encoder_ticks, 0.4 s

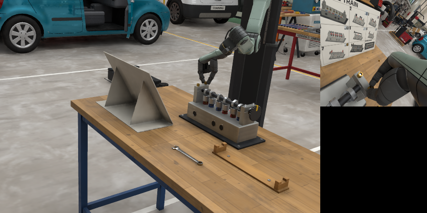R joints 10 33 77 -40 -112 85, 635 -221 1048, 0 -1 -100, -33 -94 0, 0, tips 19 42 148, 22 68 150, 8 54 75, -13 52 67. Torso joints 801. Base. Camera 2388 -59 1549, -92 -20 -35, -23 97 7
2157,2421,2929,1593,778,3016,0,19,42,148,22,68,150,8,54,75,-13,52,67,801,0,0,2048

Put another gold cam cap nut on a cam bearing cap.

2158,2422,2927,1596,779,3014,6,19,37,148,21,73,150,8,54,76,-13,52,67,801,0,0,2048
